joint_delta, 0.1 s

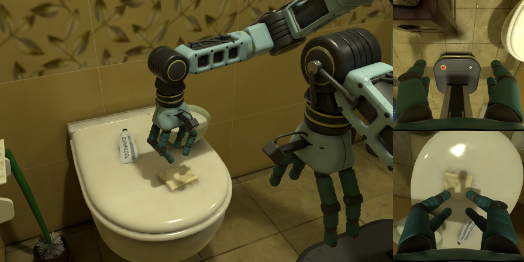R joints 5 50 -11 95 49 -91 -4, 414 -410 85, -2 -1 -100, 97 25 -2, 26, tips 19 -21 131, 19 21 131, -19 21 131, -19 -22 131. L joints 50 12 -65 111 56 -115 173, 348 -12 232, 0 0 -100, 0 -100 0, 112, tips 19 66 131, 19 -66 131, -19 -66 131, -19 66 131. Torso joints 443. Camera 677 314 629, -34 -77 -54, -91 41 0

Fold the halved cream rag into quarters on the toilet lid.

R379585582607572514404499t500500500i500500500m500500500r500500500
